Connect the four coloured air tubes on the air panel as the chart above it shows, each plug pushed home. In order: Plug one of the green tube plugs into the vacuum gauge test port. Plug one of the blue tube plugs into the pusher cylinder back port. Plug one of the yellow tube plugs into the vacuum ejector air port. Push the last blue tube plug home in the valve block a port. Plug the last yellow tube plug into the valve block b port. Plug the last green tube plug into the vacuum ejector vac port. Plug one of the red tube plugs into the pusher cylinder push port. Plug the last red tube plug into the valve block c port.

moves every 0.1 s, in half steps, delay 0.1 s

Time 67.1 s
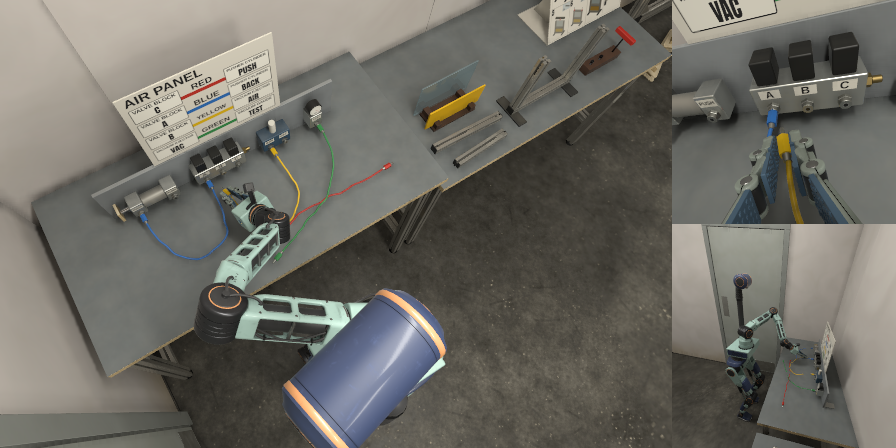C568 R433821400443554562574501568015e454729292

R493526537502520500500
R488526527502514500500
R491516515500508500500
hold
R500498500500500500500
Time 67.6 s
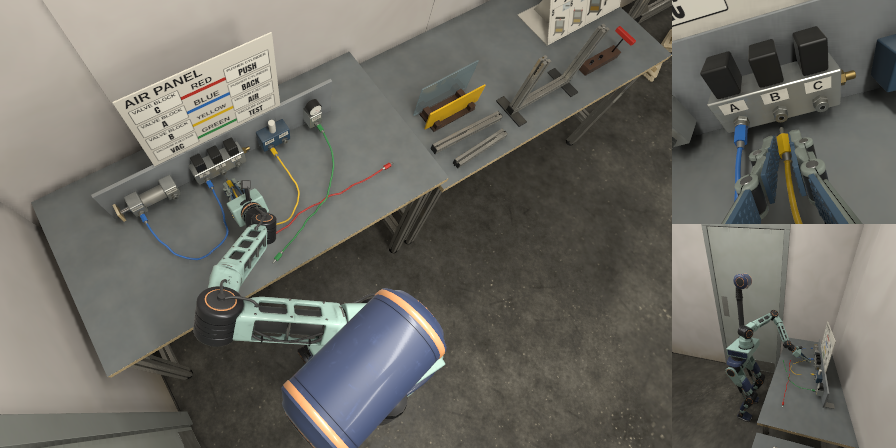C568 R432827409454554571584500554015e452737292

hold
hold
R500502504
R499502508500502500500
R493502513
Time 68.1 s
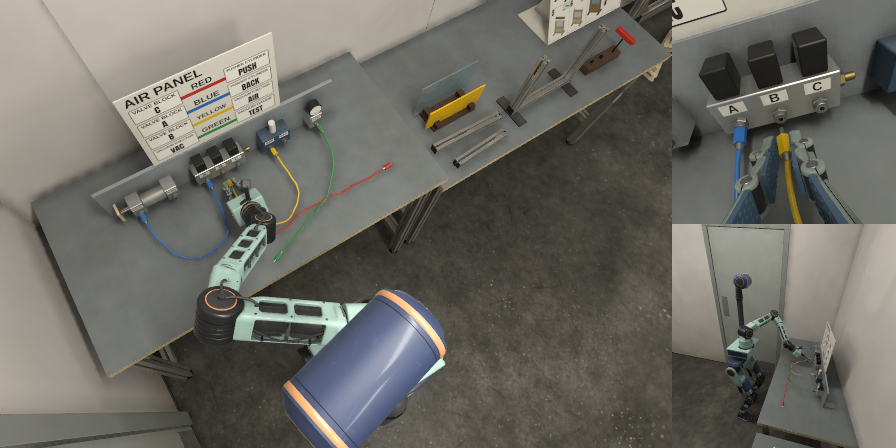C568 R432827410455554571584500554015e452737292

R489500517
R491500515
R493500511
R493500509
R495500508
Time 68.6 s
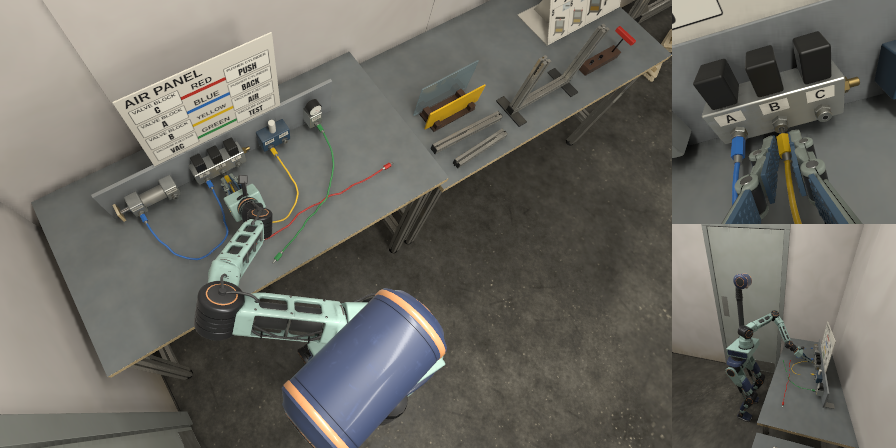C568 R429827413455554572585500553015e452737295

R496500506
hold
hold
R493500511
R489498519
R487498521
